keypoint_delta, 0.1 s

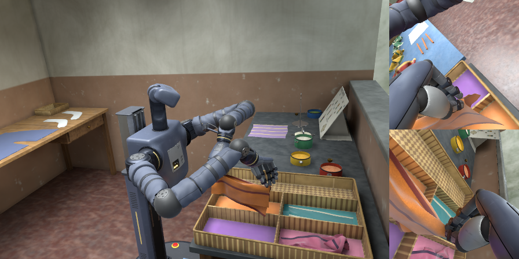R 231 638 1069, 37 91 -19, 49 -1 87, 0, tips 15 35 123, 21 42 123, 5 45 125, -12 47 121, -28 49 109. L 38 636 1168, -1 100 -2, 50 2 86, 0, tips 14 -33 125, 21 -47 125, 3 -47 126, -13 -47 122, -27 -49 109. Base. Camera 1630, -3 34 94, 100 8 0

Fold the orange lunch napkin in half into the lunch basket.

R500500500497500496502500504t501509497i499497499m500498499r500501500l500501500 L499500500t503481494i499508497m501505497r500499500l500499500 B500500542
